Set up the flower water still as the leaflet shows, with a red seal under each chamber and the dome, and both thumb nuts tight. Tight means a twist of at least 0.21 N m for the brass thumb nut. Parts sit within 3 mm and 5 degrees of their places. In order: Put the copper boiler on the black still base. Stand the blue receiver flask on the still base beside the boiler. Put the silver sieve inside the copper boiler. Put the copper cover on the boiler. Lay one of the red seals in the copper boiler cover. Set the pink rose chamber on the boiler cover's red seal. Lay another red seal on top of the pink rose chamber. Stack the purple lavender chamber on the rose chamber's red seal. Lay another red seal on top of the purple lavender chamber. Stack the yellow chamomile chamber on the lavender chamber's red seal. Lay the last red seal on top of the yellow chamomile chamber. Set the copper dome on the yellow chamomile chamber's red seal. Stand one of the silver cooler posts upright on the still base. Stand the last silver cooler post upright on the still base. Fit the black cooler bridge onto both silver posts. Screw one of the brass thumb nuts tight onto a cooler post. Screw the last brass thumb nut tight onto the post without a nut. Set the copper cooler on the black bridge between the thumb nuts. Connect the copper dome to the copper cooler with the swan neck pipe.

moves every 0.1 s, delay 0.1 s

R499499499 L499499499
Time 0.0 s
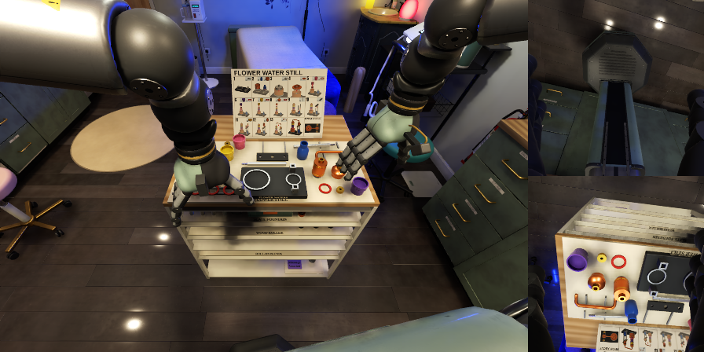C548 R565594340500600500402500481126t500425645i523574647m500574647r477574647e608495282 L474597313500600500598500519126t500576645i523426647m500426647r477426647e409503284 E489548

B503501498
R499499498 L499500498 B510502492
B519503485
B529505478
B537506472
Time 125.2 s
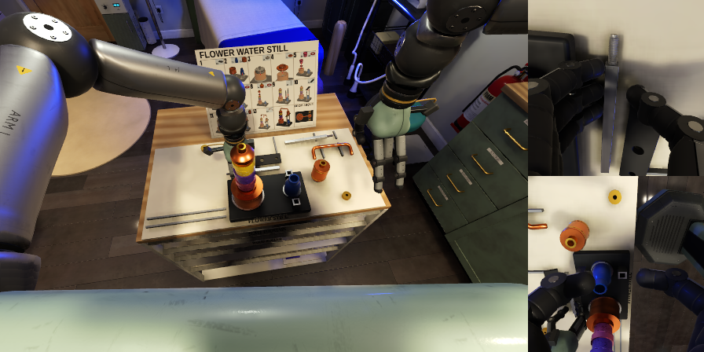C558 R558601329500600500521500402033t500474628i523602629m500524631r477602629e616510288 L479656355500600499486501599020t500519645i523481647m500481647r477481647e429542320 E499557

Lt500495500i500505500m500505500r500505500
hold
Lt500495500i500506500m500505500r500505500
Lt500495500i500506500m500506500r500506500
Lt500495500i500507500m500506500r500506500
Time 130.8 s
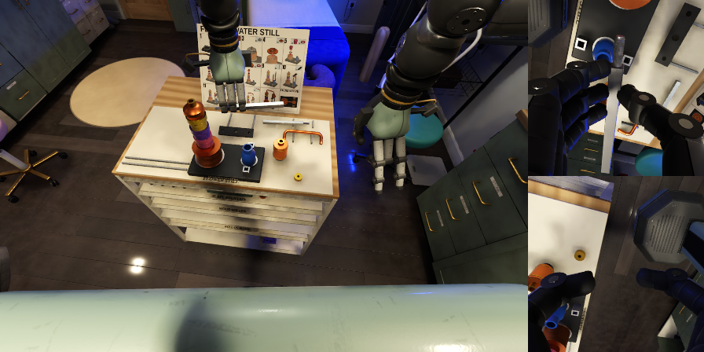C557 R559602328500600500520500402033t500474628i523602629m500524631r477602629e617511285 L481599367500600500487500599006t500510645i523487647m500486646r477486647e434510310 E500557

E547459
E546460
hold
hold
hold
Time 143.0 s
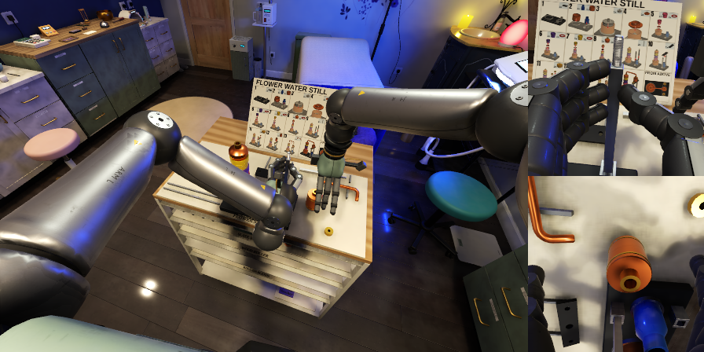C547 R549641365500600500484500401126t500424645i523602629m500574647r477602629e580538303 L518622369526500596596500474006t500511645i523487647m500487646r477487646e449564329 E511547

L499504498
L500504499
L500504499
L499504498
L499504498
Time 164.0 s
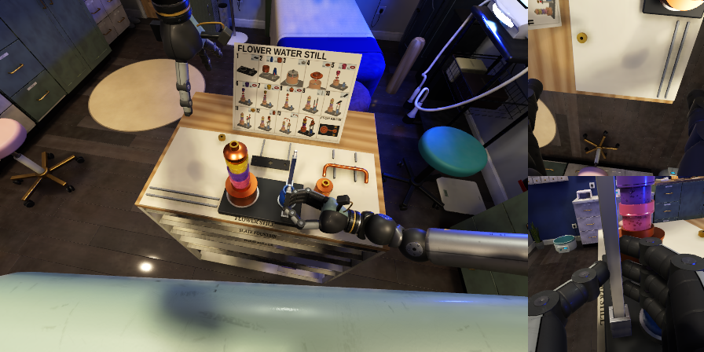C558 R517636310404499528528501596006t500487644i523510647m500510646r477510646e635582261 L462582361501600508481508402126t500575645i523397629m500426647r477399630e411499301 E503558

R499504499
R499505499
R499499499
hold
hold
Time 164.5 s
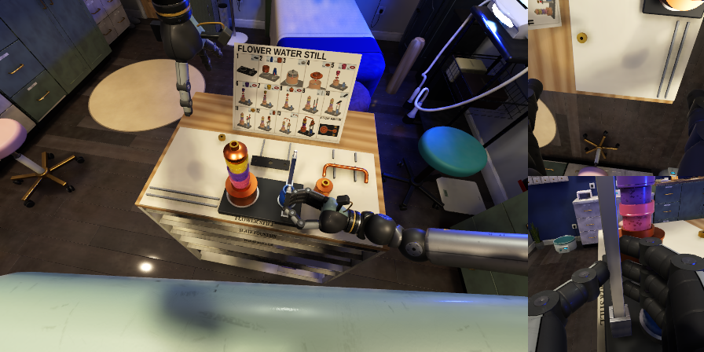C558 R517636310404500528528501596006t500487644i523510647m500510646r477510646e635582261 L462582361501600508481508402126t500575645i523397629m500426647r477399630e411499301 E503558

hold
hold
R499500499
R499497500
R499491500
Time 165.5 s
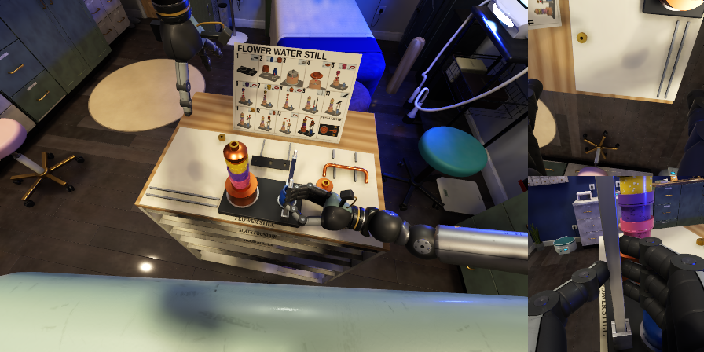C558 R517629310404500528528501596006t500486644i523510647m500510646r477510646e637578259 L462582361501600508481508402126t500575645i523397629m500426647r477399630e411499301 E503558

hold
hold
R500500499
R501500499
R501501498
R501502499
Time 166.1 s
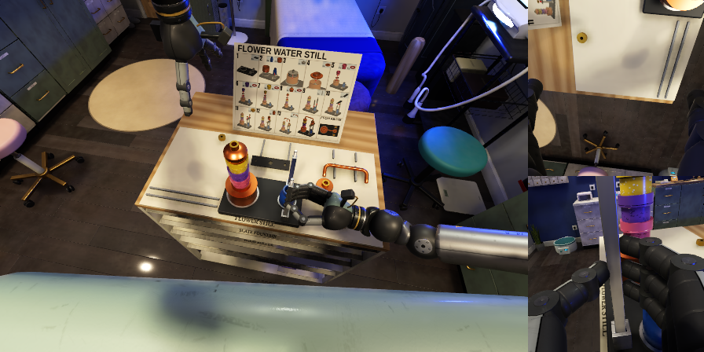C558 R518629310404499528528501596006t500486644i523510647m500510646r477510646e637578258 L462582361501600508481508402126t500575645i523397629m500426647r477399630e411499300 E503558

R500503499
R500504499
R500505499
R499505499
R499505499
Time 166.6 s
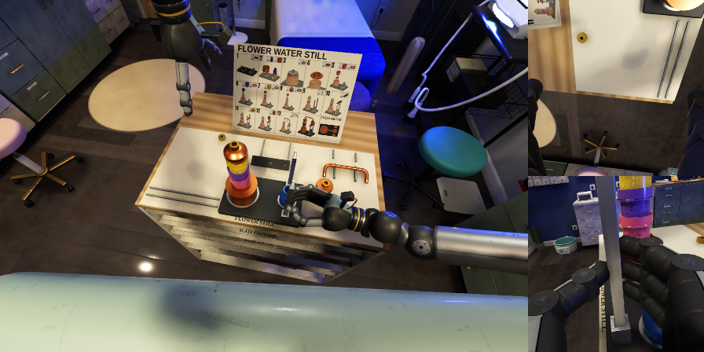C558 R518632310404499528528501596006t500486644i523510647m500510646r477510647e637579259 L462582361501600508481508402126t500575645i523397629m500426647r477399630e411499300 E503558

R500505499
R500505499
R499505499
R499505499
R500505499
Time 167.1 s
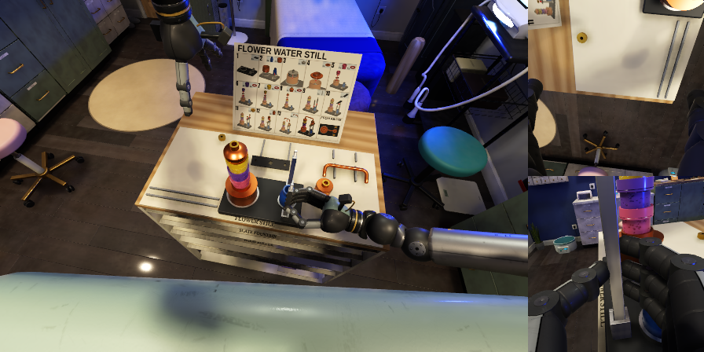C558 R518635310404499528528501596006t500486644i523510647m500510646r477510647e636581259 L462582361501600508481508402126t500575645i523397629m500426647r477399630e411499300 E503558

R500505499
R500505498
R500505498
R500499499
hold
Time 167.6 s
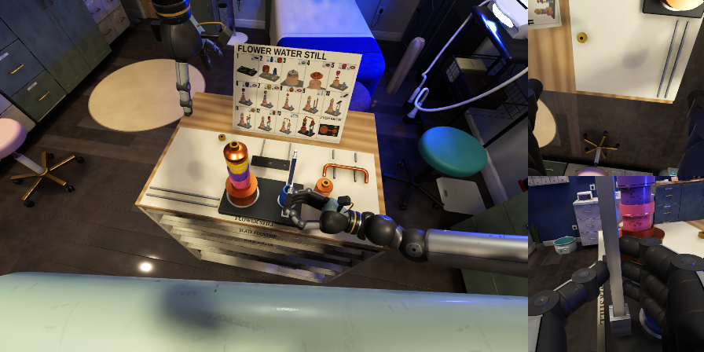C558 R518636310404498528528501596006t500486644i523510647m500510646r477510647e635582260 L462582361501600508481508402126t500575645i523397629m500426647r477399630e411499301 E503558

hold
hold
hold
hold
Rt500512496i500492497m500494498r500492497 L504506498t500497500m500503500
R500500499t500501500i500499500m500499500r500499500 L509515499t500494500m500506500
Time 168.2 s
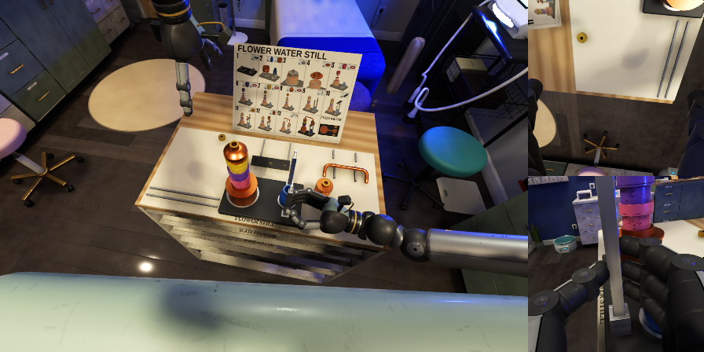C558 R518636310404499528528501596006t500486644i523510647m500510646r477510647e635582260 L463583361501600508481508402126t500575645i523397629m500427647r477399630e411499301 E503558

Rt500499500i500501500m500501500r500501500 L517529500t500491500m500509500
R502500499 L525541500t500490499m500510499
R508500497t500500499i500501499m500501499r500501499 L530548500t500490499m500511499e521522522
R516500494501500500500t500500499i500501499 L532550500t500492500m500511500e525524522
R523500492504500498500t500496499i500505500m500504500r500504500 L533551498t500493500m500511500
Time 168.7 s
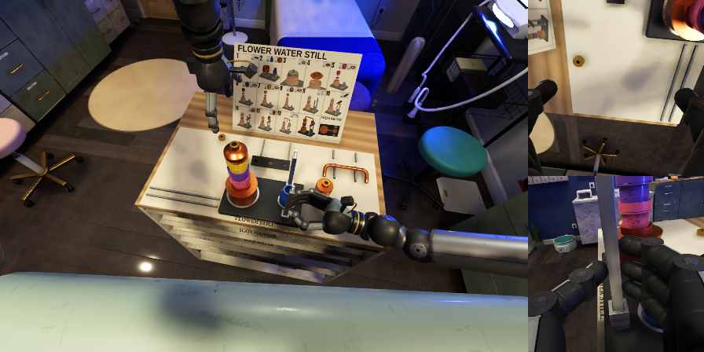C558 R521637309404499528528501596010t500484645i523512646m500512646r477512646e637580257 L476605361500600507481507402101t500561645i523397629m500443646r477399630e420510311 E503558

R527501492509499494500t500493500i500509500m500508501r500508500 L533552497t500494500m500511500e524539524
R526501495516499489500t500494500 L533552497t500494500m500511499e526542522
R524501498521499486500t500499500i500502500m500503500r500503500 L532551498t500493499m500511494e530538517
R521501500523498484500t500498500i500503500m500503500r500504500 L532551500t500492500m500512490e530544515
R518500500523497484500t500495500i500506500m500506500r500506500 L530550501t500491499m500511486
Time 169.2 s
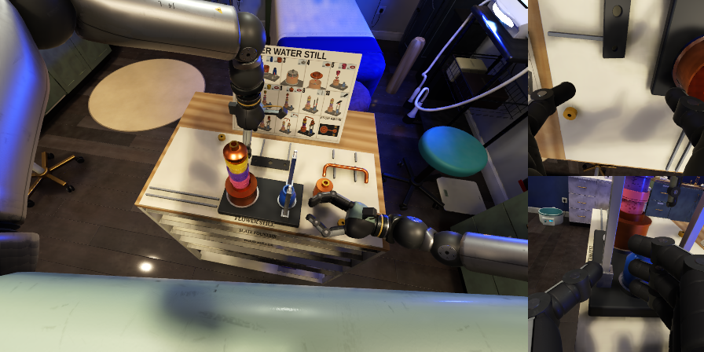C558 R534638307404509528525472593022t500479644i523519646m500519646r477519646e641572251 L493630361500600507481507402078t500554645i523397629m500458643r477399630e432526320 E503558

R516499501523495484500t500491500i500509500m500509500r500509500 L527545500t500491497m500504493
R516500500523495484500 L522535499t500491494m500504494
R515500501523494484500 L514522498t500491491m500503497
R514500501522493484500 L507512498t500491488
R513499502522492484500 L502505499t500491489
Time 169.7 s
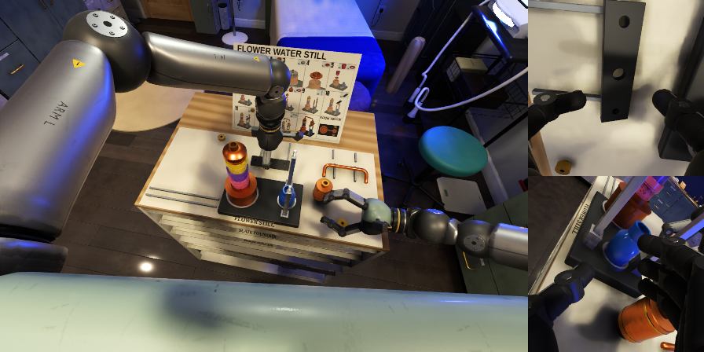C558 R544639308407527527499428569039t500471644i523528646m500527646r477528647e644562243 L505651361501600507481507402052t500539637i523397629m500469631r477399630e446544324 E503558

R513500502522492484500 Lt500493498i500502502m500506498r500500499
R513500501522491484500 Lt500503503i500500501m500501500r500499499
R512499500521490484500 Lt500501500
R512499500521489484500 Lt500499496r500497497
R512499501521488485500 Lt500495498i500502502m500507497r500498499
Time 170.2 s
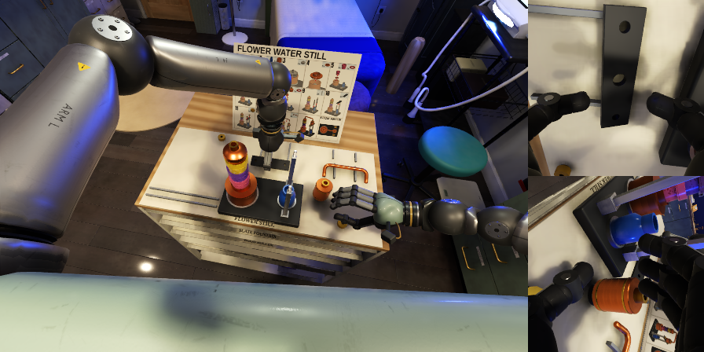C558 R551639309413542526469412536040t500470644i523528646m500528646r477528647e645558239 L505651361501600508481508402047t500535633i523398630m500471631r477400632e447545324 E503558

R510499501520487485500 Lt500499499i500499499m500499500r500496497
R509499502520487484500 Lt500499499i500498498r500497497
R508498502519486485500 Li500498498
R508498501519485485500 Li500498498
R509498500519484485500 Lr500497497
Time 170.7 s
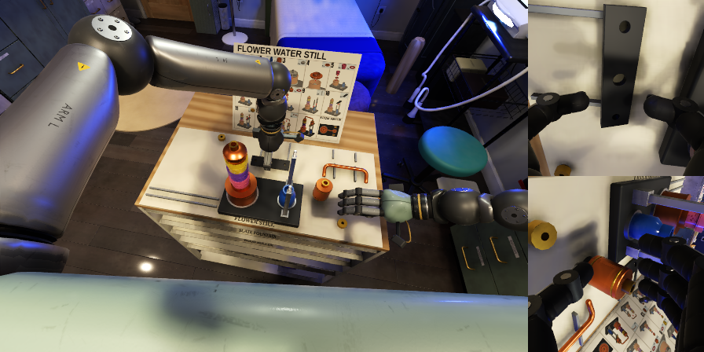C558 R558639310422558523439422487040t500470644i523528646m500528646r477528647e646555235 L505651361501600508481508402044t500532629i523399631m500470631r477400631e447545324 E503558

R509498500518484485500
R508497500517483485500
R507498500516482486500
R507497501516481486500 Lr500497497
R506497500516481486500
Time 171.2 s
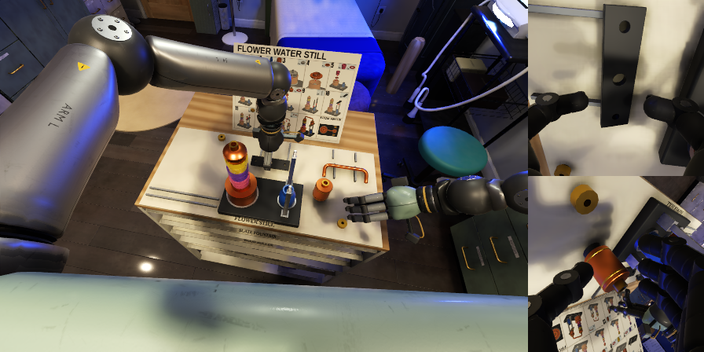C558 R562639310431569520433448448040t500470644i523528646m500528646r477528647e646554235 L505651361501600508481508402044t500532629i523399631m500470631r477399631e447545324 E503558

R506498500515481486500
R507498501514480486500
R506497501513479487500
R506497500513478487500
R506496500512478487500
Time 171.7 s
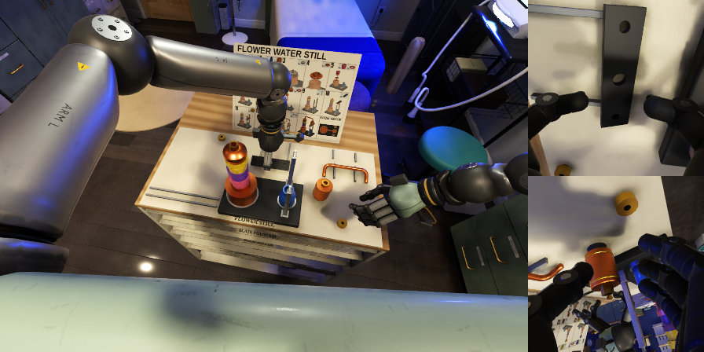C558 R567638311443580516450482415040t500470644i523528646m500528646r477528647e645554238 L505651361501600508481508402044t500532629i523399631m500470631r477399631e447545324 E503558

R506496499512478487500
R505497499511477487500
R505497499510476487500
R504496500509476488500e498496516 Le502501499
R504496499508476488500
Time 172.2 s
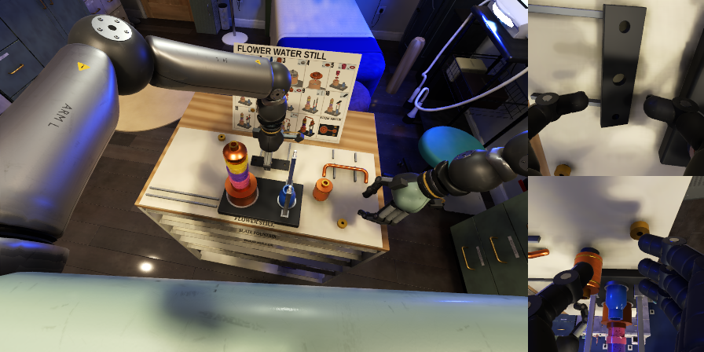C558 R571637311457589512491509401040t500470644i523528646m500528646r477528647e645554243 L505651361501600508481508402044t500532629i523399631m500470631r477399631e447545324 E503558

R504496499508476488500
R504497498507475488500
R505497498506475489500
R504496498505475489500
R503496498504475489500
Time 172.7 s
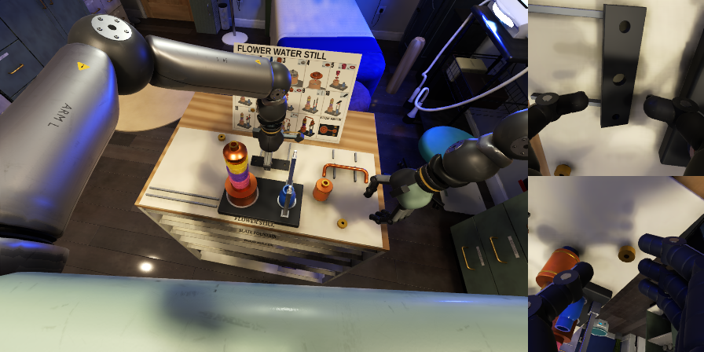C558 R575635310473596508544519413040t500470644i523528646m500528646r477528647e643552253 L505651361501600508481508402044t500532629i523399631m500470631r477399631e447545324 E503558

R503496499504474490500
R503497498503474490500
R503497497502474490500e493494521 Le501501500
R502496498501474490500
R502495498500474490500e491484523
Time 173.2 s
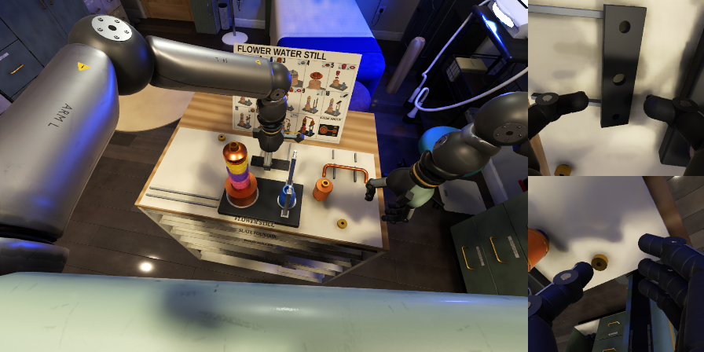C558 R577634310489599503583511446040t500470644i523528646m500528646r477528647e640550263 L505651361501600508481508402044t500532629i523399631m500470631r477399631e447545324 E503558

R501495497499477492500e490479521
R501494498499481493500e492480517
R501496497499487495500e494486512
R501498497500492497500e495492507
hold
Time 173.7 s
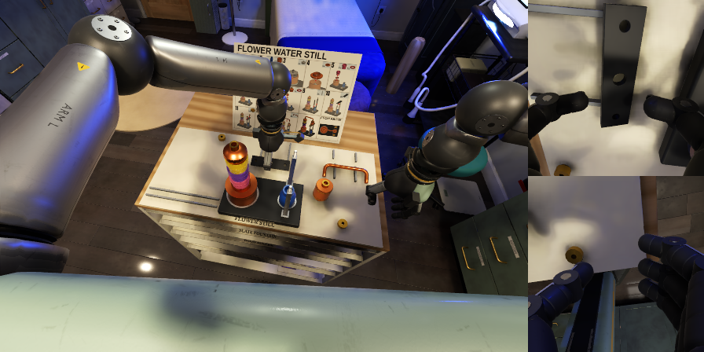C558 R579632309500600500597500475040t500470644i523528646m500528646r477528647e637541269 L505651361501600508481508402044t500532629i523399631m500470631r477399631e447545323 E503558

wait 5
R498499499
hold
hold
hold
L499506499
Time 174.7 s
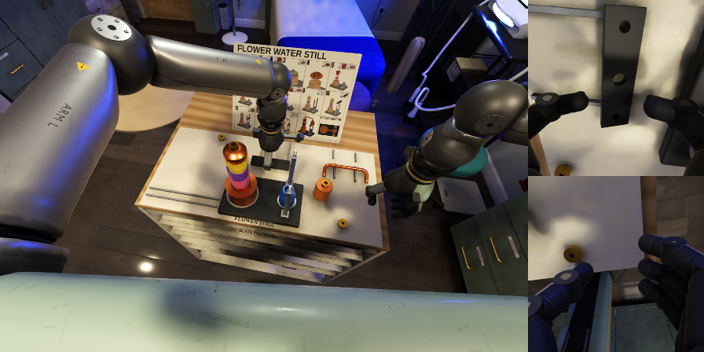C558 R578632309500600500597500475040t500470644i523528646m500528646r477528647e636541270 L505651361501600508481508402044t500532629i523399631m500470631r477399631e447545324 E503558

L499513499
L499518499
L498519500t500497500i500498498m500502500r500498498
L498516499t500493500m500505500
L499511500500500499500
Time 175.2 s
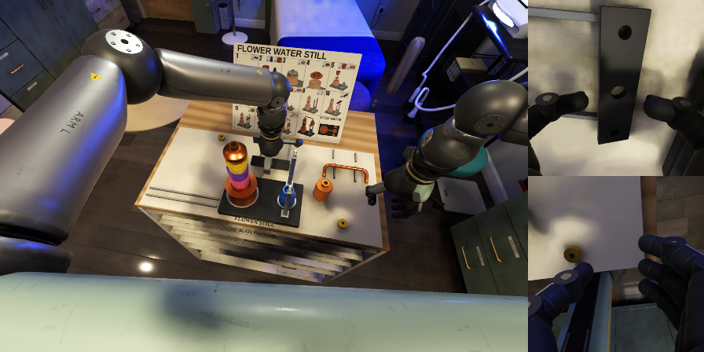C558 R578632309500600500597500475040t500470644i523528646m500528646r477528647e636541270 L505659361501600507481507402043t500531629i523400631m500471631r477400631e448551324 E503558

L499506499m500505500
L499503498t500497500m500505500
Lt500502500m500502500
Lt500497498i500499499m500508497r500499499
Lt500492495i500502501m500517492r500502501
